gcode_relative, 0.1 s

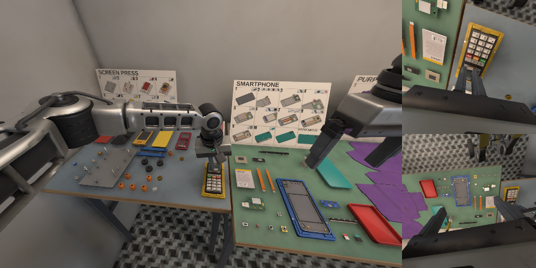R 289 -277 250, 0 0 -100, 0 100 0, 110. L 445 -67 54, 2 -15 -99, 7 99 -15, 12. Base. Camera 127 -3 440, 80 -3 -60, -3 -100 0

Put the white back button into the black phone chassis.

T2 G91 G1 X-2.1 Y-2.1 Z-1.8 A-0.3 B0.4 C-0.9 S7.5
